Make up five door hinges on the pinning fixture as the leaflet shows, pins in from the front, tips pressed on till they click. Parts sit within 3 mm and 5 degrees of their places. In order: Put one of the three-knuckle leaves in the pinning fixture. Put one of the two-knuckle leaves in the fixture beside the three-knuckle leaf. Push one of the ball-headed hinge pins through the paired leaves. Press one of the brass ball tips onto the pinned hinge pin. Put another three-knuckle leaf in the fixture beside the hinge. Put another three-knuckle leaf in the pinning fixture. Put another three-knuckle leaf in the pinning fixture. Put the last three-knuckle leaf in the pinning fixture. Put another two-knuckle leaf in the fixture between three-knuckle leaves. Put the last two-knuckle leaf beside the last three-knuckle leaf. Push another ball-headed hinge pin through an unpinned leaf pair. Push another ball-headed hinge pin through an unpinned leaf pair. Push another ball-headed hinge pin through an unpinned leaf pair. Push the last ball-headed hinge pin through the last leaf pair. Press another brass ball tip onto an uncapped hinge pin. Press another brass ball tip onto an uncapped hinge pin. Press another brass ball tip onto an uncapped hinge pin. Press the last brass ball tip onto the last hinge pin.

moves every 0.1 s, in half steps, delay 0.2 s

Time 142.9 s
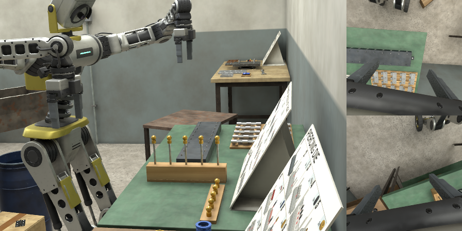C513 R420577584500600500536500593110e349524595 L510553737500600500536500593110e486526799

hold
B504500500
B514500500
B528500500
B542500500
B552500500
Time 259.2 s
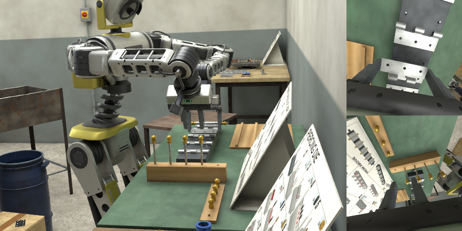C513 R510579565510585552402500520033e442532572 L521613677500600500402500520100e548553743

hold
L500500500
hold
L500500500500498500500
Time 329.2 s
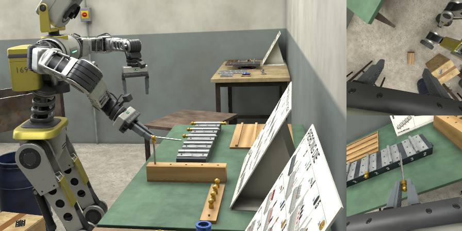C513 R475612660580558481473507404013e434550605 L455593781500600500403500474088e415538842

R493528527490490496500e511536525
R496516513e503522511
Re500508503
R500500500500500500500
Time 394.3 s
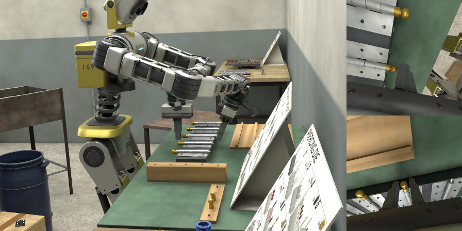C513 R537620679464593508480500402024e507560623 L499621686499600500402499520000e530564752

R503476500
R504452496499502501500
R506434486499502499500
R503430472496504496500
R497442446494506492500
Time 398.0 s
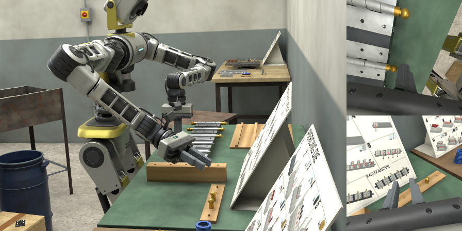C513 R516607553577538449444500417024e425533581 L499621687499600500402499520000e530564752

R497536486500492500500
R500520494
R501506499
R500500500
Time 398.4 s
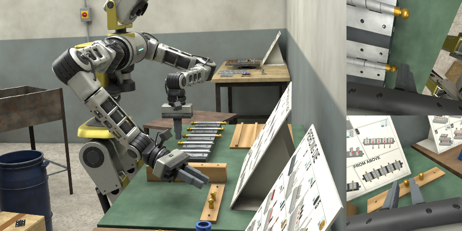C513 R515615549581538454451500413024e428536580 L499621687499600500402499520000e530564752

hold
R501500499
R506504497
R511510494
R514516491
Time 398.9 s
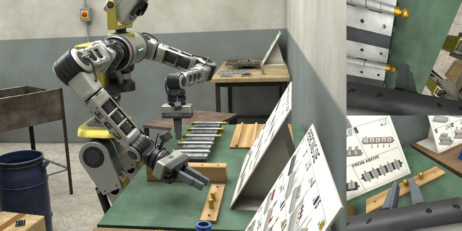C513 R516616549581538454451500413024e429537580 L499621687499600500402499520000e530564752

R517520489
R518522487
R520520489
R514516491
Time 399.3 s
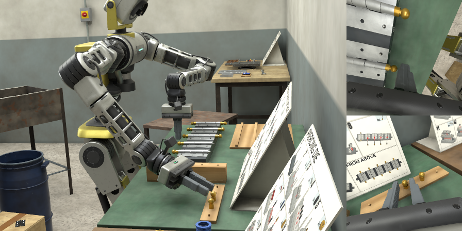C513 R520620546581538454451500413024e434541579 L499621687499600500402499520000e530564752

R508510494
R506504497
hold
hold
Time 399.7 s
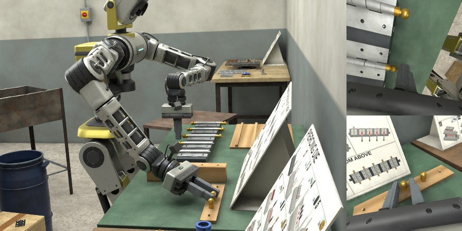C513 R522622545581538454451500413024e436543579 L499621687499600500402499520000e530564752

hold
R500500500500500500495
hold
hold
hold
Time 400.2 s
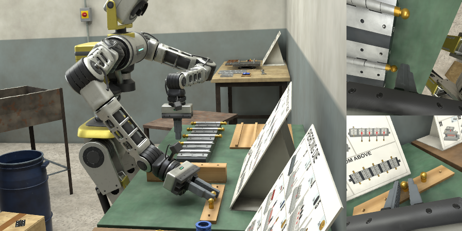C513 R522622545581538454451500413019e436543579 L499621687499600500402499520000e530564752

R500500500500500500481
hold
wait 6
R500496500
R500492500
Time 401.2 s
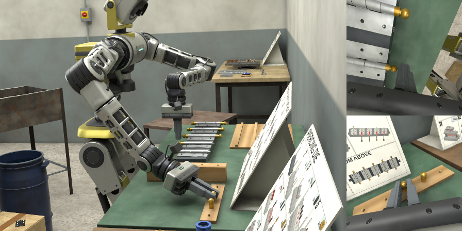C513 R522622545581538454451500413013e436543579 L499621687499600500402499520000e530564752

R500488500
R500488500
R500490500
R500490500
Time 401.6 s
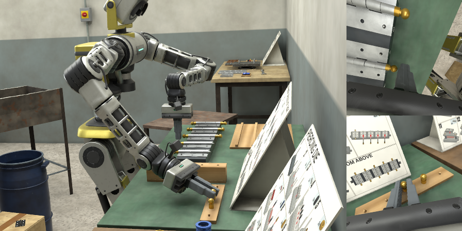C513 R522620545581538454450500413013e435542579 L499621687499600500402499520000e530564752

R500488500
R500488500
R500490500
R500490500
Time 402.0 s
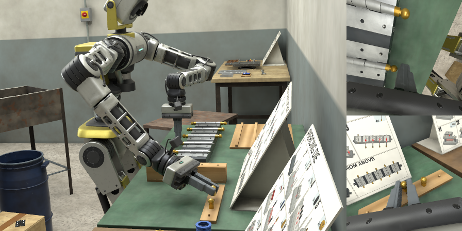C513 R522618545581538454450500413013e434540579 L499621687499600500402499520000e530564752

R500488500
R500488500
R500488500
R500492500
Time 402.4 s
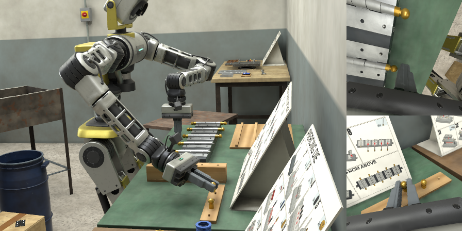C513 R522615545581538454451500413013e432539579 L499621687499600500402499520000e530564752

hold
hold
R497484517500506500500 L500500497
R496468535500512500500 L499500493497500500500
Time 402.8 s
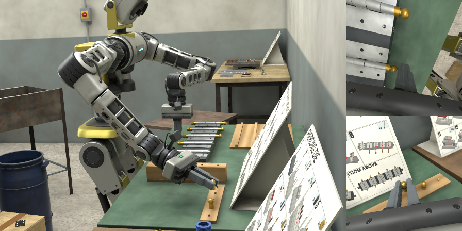C513 R522614545581538454451500413013e432539579 L499621687499600500402499520000e530564752

R495458551500516500500 L497500492496500501500
R495452559500518500500 L496500490496500501500
R496448569501520504500 L496498487494500500500
R499452575507518510500 L494498486494500500500
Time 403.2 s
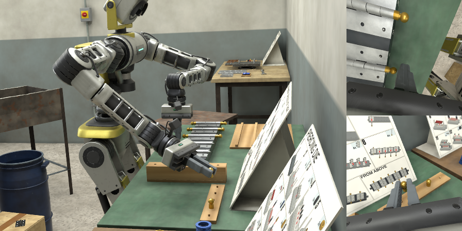C513 R521604557573538444439500421013e427535580 L499621684499600497402499520000e530565751

R505466572514512517500 L494500486493500501500
R513480566520506522500 L494500486
R517486565523502525500 L496500487496500501500
R516488564523502525500 L497500486493500501500
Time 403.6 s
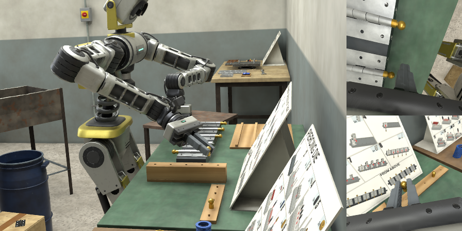C513 R522597571564551443433500426013e428534580 L498620682498600494402499520000e530565750

R513488564523502525500 L496500487493500501500
R510486564523502525500 L493500487494500500500
R509488562523500525500 L494500486494500500500
R510490561521500527500 L496500487496500501500
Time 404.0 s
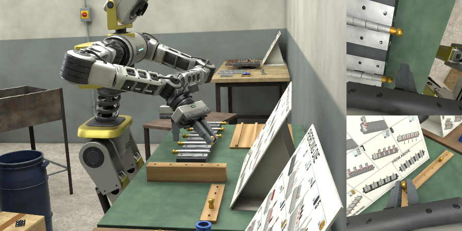C513 R525594585551572453432500427013e435537579 L497620679497599489402500520000e529566750

R509494557519496527500 L497500486496500501500
R510498552517490528500 L497500486494500500500
R509502548516486527500e551504502 L497500486494500500500
R507504547514486525500 L497500486494500503500
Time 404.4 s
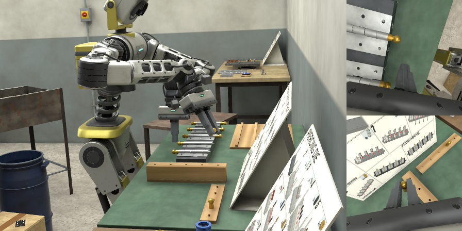C513 R527593598536587466435497424013e446541578 L496620676497599485402500520000e529567749

R506504545514486525500 L497500486493500501500
R506504548514486528500 L496500487494500500500
R506502548513484527500 L496500487496500501500
R506502545514484525500 L497500489496500501500
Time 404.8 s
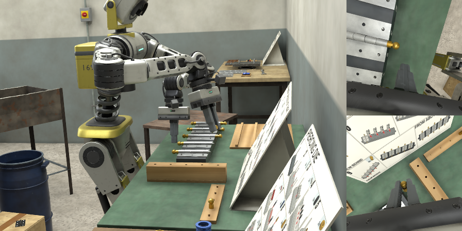C513 R529594610518596481447493416013e457542580 L495620672496598481402500520000e528568748

R506500545514486525500 L499500487493500501500
R507500547513486527500 L497500486493500501500
R509502548513484527500 L500500486494500500500
R507504552514484525500 L498500484494500500500
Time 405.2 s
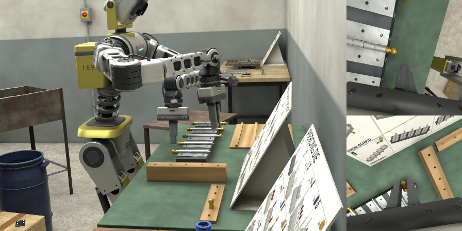C513 R530594619502600491457493410013e469544583 L494620670495597477402499520000e528569748

R510512564514486525500 L499500487496500501500
R515522576513486527500 L499500487496500501500
R516530586513486527500 L499500487494500500500
R516536589513486524500e570520558 L499500487493500501500
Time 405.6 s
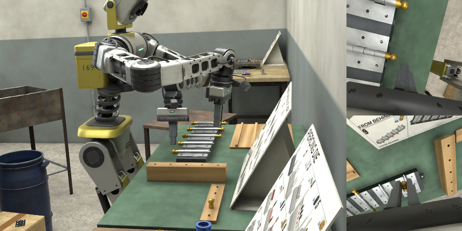C513 R533597635480598502470496405013e483548591 L494620666494596473402500520000e527570747

R516544583513486521500 L499500487493500501500
R515552571510490518500 L500500486494500500500
R507562547506494511500 L500500486496500501500
R502566524503496503500 L500500489496500501500
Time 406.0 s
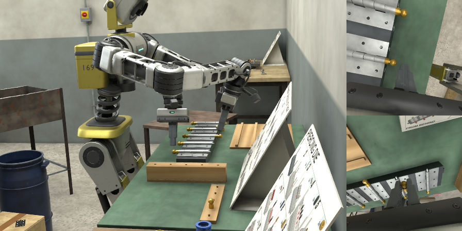C513 R536606651465593507479499402013e497553604 L494620664494595469402500520000e526571747

R499556510 L499500490
R497542506 L499500493497500500500
R499524501
hold
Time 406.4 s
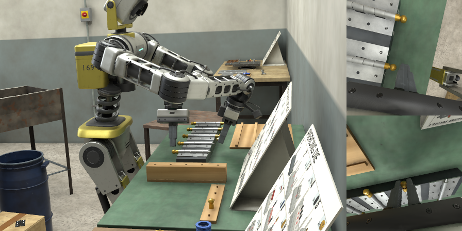C513 R536619654463593507481500402013e498559608 L494621661493594466402500520000e526571746

hold
hold
R497500500 L501500499
R494500500 L504500499
R493502499 L506500500
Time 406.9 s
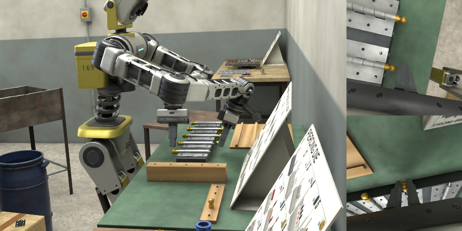C513 R535619654464593507481500402013e498560608 L494621661493594466402500520000e526571746

R494502500 L506500500
R494500503 L506500500
R494500503 L507500499
R494500500
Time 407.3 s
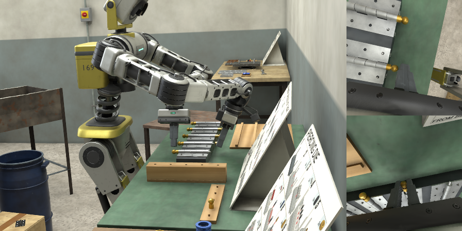C513 R534620654464593507481500402013e497560607 L495621661493594466402500520000e526571747

R494500500 L503500500
R494500500 L503500500
hold
hold
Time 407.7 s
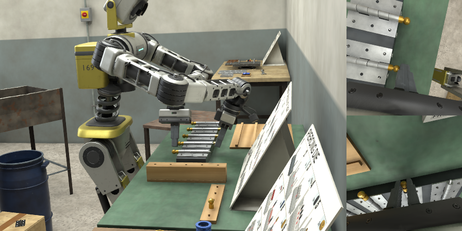C513 R533620654464593507481500402013e496560606 L496621661493594466402500520000e526571747

hold
R500500500
R499500501
R496500501
R494500500
R496500501
R496500501
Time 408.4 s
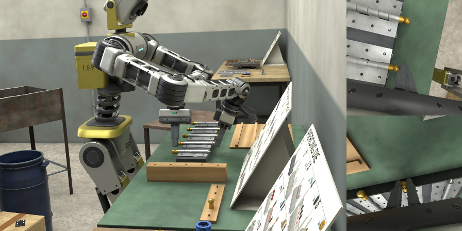C513 R532620655464593507481500402013e496560606 L496621661493594466402500520000e526571747

R496500501
R494500503500500503500
hold
R494500503
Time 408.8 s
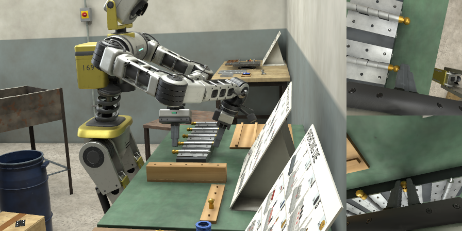C513 R532620655464593507480500402013e496560606 L496621661493594466402500520000e526571747

R493500501
R493500501
R500500500500500500500 L500500500500500500500
hold
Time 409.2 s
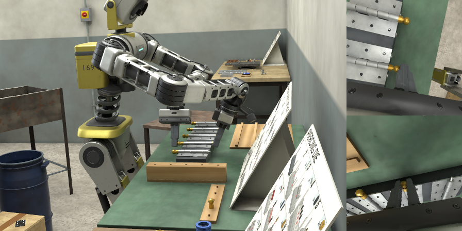C513 R531619655464593507480500402013e496560606 L495621661492594466402499520000e526571747

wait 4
R500500500501500501500
hold
R503500500
hold
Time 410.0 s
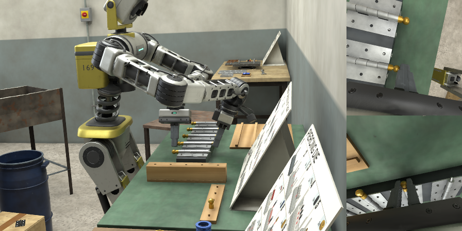C513 R531620655463593508480500402013e496560606 L495621661492594466402499520000e526571747

R503500500
R504500499
hold
hold
R504498499
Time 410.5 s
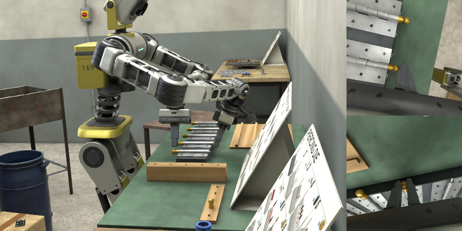C513 R532620655463592508481500402013e496561606 L495621661492594466402499520000e526571747

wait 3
R501500499499500499514 L497500500
R500500500499500499511 L494500500
L494500500
R499500499
hold
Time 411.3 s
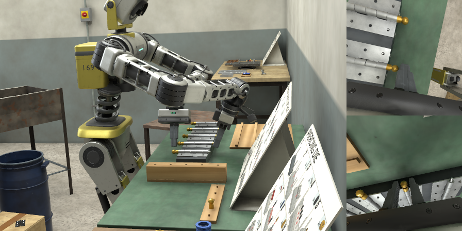C513 R532620655463593507481500402024e496561606 L494621661492594466402499520000e526571747

hold
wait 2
R501476499
R503452497
R504436487500502497500
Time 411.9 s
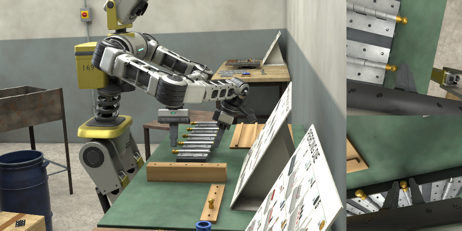C513 R532618655463593507481500402024e496560606 L494621661492594466402499520000e526571746

R503430475497506494500
R502438449493508487500
R500452426490510482500
R498462414490512479500
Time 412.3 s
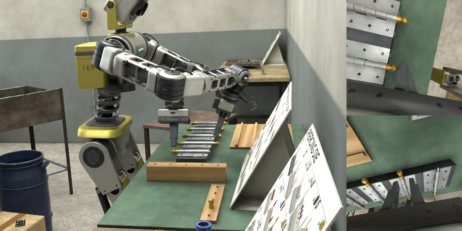C513 R532605650467594507478499402024e493553600 L494621661492594466402499520000e526571746

R497466412489514477500
R495472417489514477500
R495476422487514476500e440474461
R494486435486514475500e442478468
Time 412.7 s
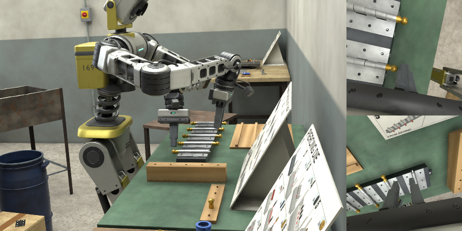C513 R532597632484599501468496405024e480548589 L494621661492594466402499520000e526571746

R493494448486514475500
R494498455487514476500
R494500458487516476500
R494500455487516473500
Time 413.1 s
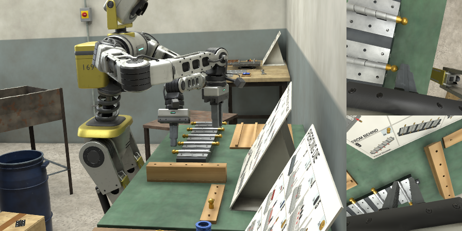C513 R530594618503600491457493410024e467544583 L494620661492594466402499520000e526571747

R493500453487514473500
R494496455486514475500
R494496455486514475500
R494498455487514476500
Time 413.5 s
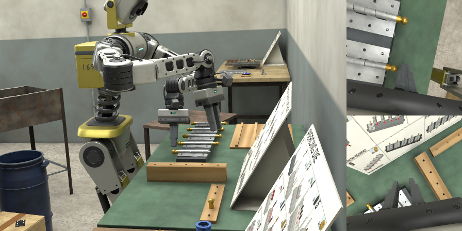C513 R529594608521596480445494416024e456543580 L494621661492594466402499520000e526571747

R491498455487514476500
R490498453486514475500
R491498449484512473500
R491506443484508473500
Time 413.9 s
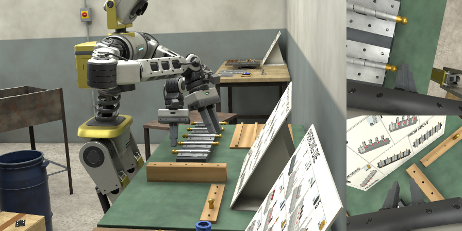C513 R527593598535588467436497423024e445540578 L494621661492594466402499520000e526571747

R491512438481504473500
R490512434479500476500
R490512431479498476500
R488510429479498476500
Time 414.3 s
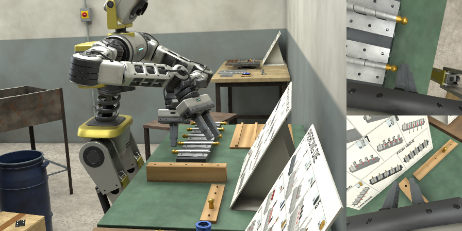C513 R525595583551572453432500427024e434537579 L494621661492594466402499520000e526571747

R485510429477498475500
R484512431477498475500e475494506
R484516431477498478500
R484518428480496480500
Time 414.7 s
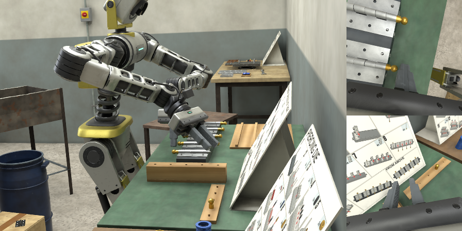C513 R522597569562555444433501426024e427533580 L494621661492594466402499520000e526571746

R480522424484494482500
R475532422490492487500
R474540424494490492500
R477544435496492496500
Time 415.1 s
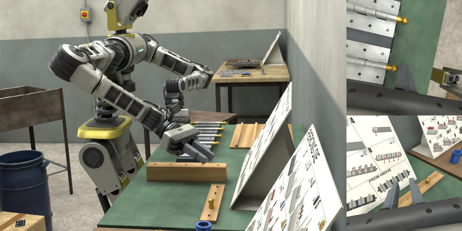C513 R518602553571537440436500423024e425533581 L494620661492594466402499520000e526571746

R483544449497494497500
R491538466
R494534480499498499500
R499520493
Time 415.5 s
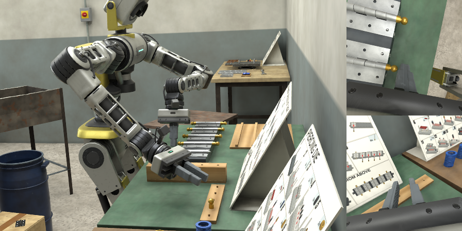C513 R513612540576533444440500420024e429537580 L494620661492594466402499520000e526571746

hold
hold
R504504496
R510510490
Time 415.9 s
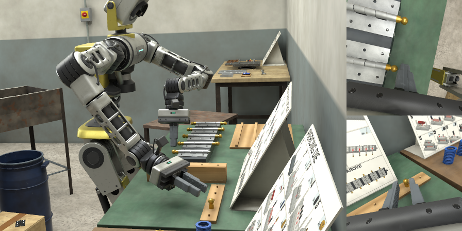C513 R513615538576533444441500419024e430538579 L494620661492594466402499520000e526571746

R513514487
R517518486
R518520484
R518518484
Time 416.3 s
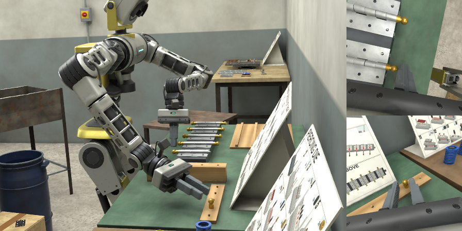C513 R515618536576533444441500419024e434541579 L494621661492594466402499520000e526571746

R513512487e521510498
R507508493
R504504496
hold
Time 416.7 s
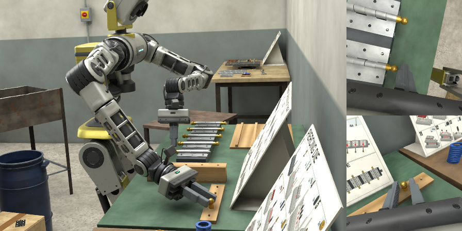C513 R518621533576533444441500419024e438544579 L494620661492594466402499520000e526571746

R500500500
hold
R500500500500500500495
R501500501
R503500503500500500481
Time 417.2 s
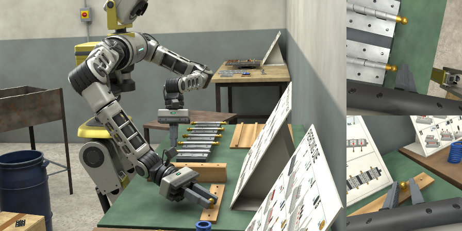C513 R519621533576533444441500419024e438544579 L494621661492594466402499520000e526571746

R503498503
hold
hold
R500500500
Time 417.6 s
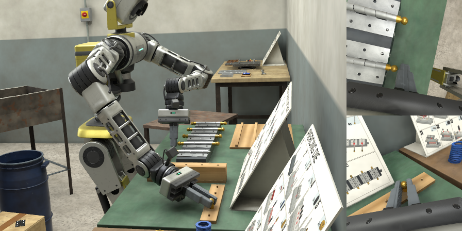C513 R519621533576533444441500419013e438544579 L494621661492594466402499520000e526571746

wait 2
R500498500
R500494500
R500490500
R500488500
R500488500
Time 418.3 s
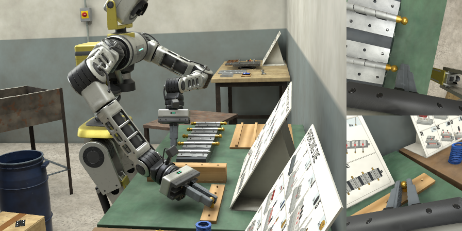C513 R519620533576533444441500419013e438544579 L494621661492594466402499520000e526571746

R500488500
R501488501
R501488501
R500488500
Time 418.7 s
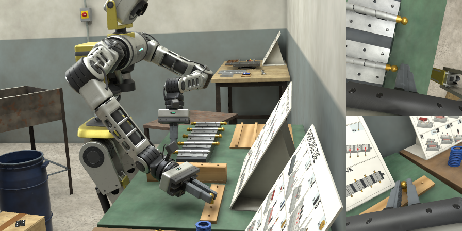C513 R519618533576533444441500419013e436542579 L494621661492594466402499520000e526571746

R500488500
R500490500
R500490500
R500488500
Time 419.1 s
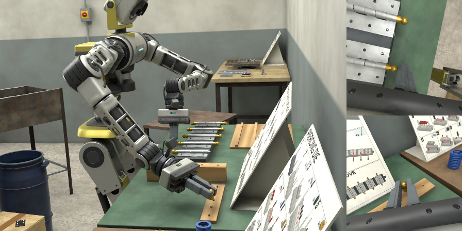C513 R519615533576533444441500419013e435541579 L494621661492594466402499520000e526571746

R500490500
hold
hold
R497490520501502501500 L500500497
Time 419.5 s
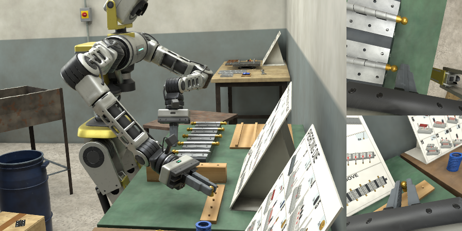C513 R519613533576533444441500419013e434540579 L494620661492594466402499520000e526571746

R496476541503506503500 L497500494
R496460555503508503500 L494500492497500500500
R496450566504508504500 L494500489496500501500
R498448574507508507500 L496500487
